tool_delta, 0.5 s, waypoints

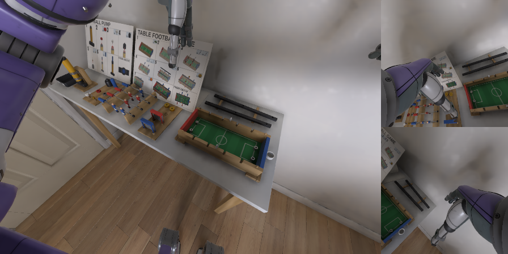R 354 103 209, 0 100 0, 25 0 97, 96, tips 15 -12 123, 21 106 124, 4 106 125, -13 107 122. L -22 120 320, 0 100 0, -25 0 -97, 96, tips 15 12 123, 21 -106 124, 4 -105 125, -13 -107 122. Base. Head 14 52. Camera 1236, 0 78 62, 100 0 0

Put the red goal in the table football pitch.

L500500500500500500476i494500500m502561453r502566447 B500500500
